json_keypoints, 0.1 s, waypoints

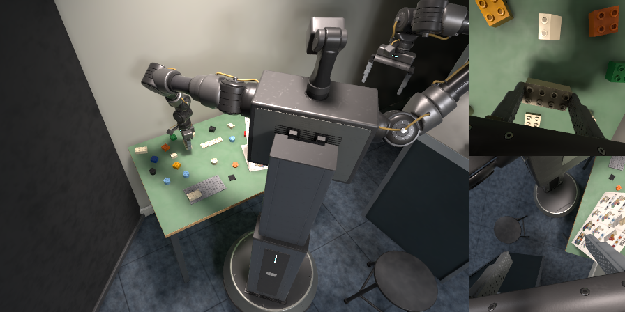R 266 -216 1377, -21 6 -98, 30 95 0, 110. L 313 581 793, 0 0 -100, 77 64 0, 62. Base. Camera -725 38 2022, 63 17 -76, 27 -96 1
{"right": {"points": [291.5, -223.7, 1494.3, 247.1, -278.1, 1377.3, 285.8, -154.0, 1377.1]}, "left": {"points": [312.8, 581.4, 913.3, 344.9, 607.8, 793.4, 281.5, 554.9, 793.2]}, "base": [0.0, 0.0, 0.000]}

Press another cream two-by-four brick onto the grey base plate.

{"right": {"points": [291.2, -223.0, 1494.1, 247.3, -277.5, 1376.9, 285.0, -153.1, 1377.0]}, "left": {"points": [240.0, 546.6, 927.7, 275.1, 556.2, 807.8, 205.2, 537.1, 807.6]}, "base": [-0.1, 0.0, 0.001]}
